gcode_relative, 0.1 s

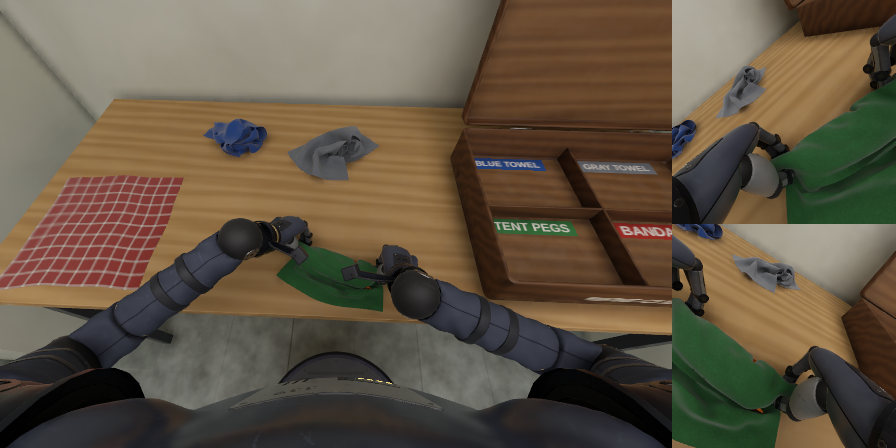R 359 -102 16, 1 14 -99, 98 -21 -2, 6, tips 14 34 125, 25 50 126, 6 61 125, -10 40 66, -21 39 60. L 423 85 15, -7 -12 -99, -92 40 2, 6, tips 15 -37 123, 23 -60 126, 6 -56 124, -10 -43 57, -22 -42 52. Base. Head 0 58. Camera 119 0 621, 53 0 -85, 0 -100 0

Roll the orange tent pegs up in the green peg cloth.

T1 G91 G1 X0.1 Y-0.1 Z1.5 A0.0 B0.0 C0.0 S0.0
T1 M100 (middle) 0.1 -1.4 0.0
T2 G91 G1 X0.0 Y0.0 Z1.3 A0.0 B0.0 C0.0 S1.0
T2 M100 (thumb) 0.0 -1.4 -0.9
T2 M100 (index) 0.5 1.3 -0.7
T2 M100 (middle) 0.0 1.1 -0.7
T2 M100 (little) 0.7 1.1 0.9
